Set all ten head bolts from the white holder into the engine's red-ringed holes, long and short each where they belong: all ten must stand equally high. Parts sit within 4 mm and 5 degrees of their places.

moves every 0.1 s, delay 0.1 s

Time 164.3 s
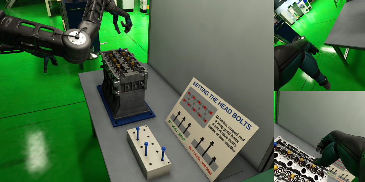C532 R478577525504600502593495537024t515528625i524566626m506566625r490540566e442565431 L348654572500600500469500405096t515512623i521394624m504394625r487393622e253599519

R507492470
R506493475e503471468
R505493476500500501500e501474471
R505492475e497496479
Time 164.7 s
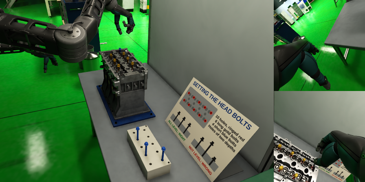C532 R481574513504600502593496537024t515528625i524566626m506566625r490540566e444555415 L348655572500600500469500405096t515512623i521394624m504394625r487393622e253599519

R505492474e493523487
R506493471499500501500e492528490
R507492465e490528489
R509489457e488529488
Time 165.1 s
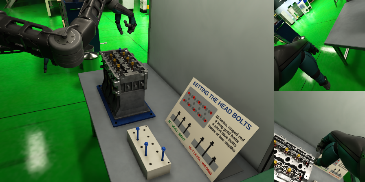C532 R483570501502600502593497537024t515528625i524566626m506566625r490540566e442559408 L348655572500600500469500405096t515512623i521394624m504394625r487393622e253599519

R510491451
R509495449499501501500
R510502450
R510510452499500501500
